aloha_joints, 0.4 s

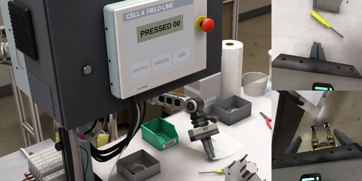R joints 117 13 -81 95 -62 102 -93, 341 11 216, 0 0 -100, 0 -100 0, 110. L joints 81 31 78 33 -55 -62 -30, 541 708 23, 47 33 -82, 59 -81 0, 2. Torso joints 386. Camera 2001 717 1033, -88 -18 -44, -17 98 -6
[1.422, 0.539, 1.356, 0.569, -0.960, -1.076, -0.526, 0.02, 2.046, 0.222, -1.410, 1.657, -1.076, 1.773, -1.617, 1.00, 0.386]

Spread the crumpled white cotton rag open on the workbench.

[1.420, 0.543, 1.355, 0.560, -0.958, -1.076, -0.532, 0.00, 2.046, 0.222, -1.410, 1.657, -1.076, 1.773, -1.617, 1.00, 0.386]
